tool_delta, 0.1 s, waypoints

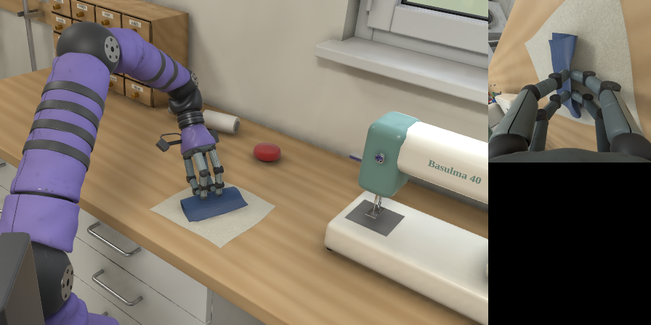R -35 617 959, 31 79 -53, -40 62 68, 0, tips 18 -6 148, 18 9 148, -18 10 148, -18 -6 148. Camera 645, 3 49 87, 100 -7 0

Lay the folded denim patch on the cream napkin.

R500500500499500500500t500493498i500504498m500504498r500495498
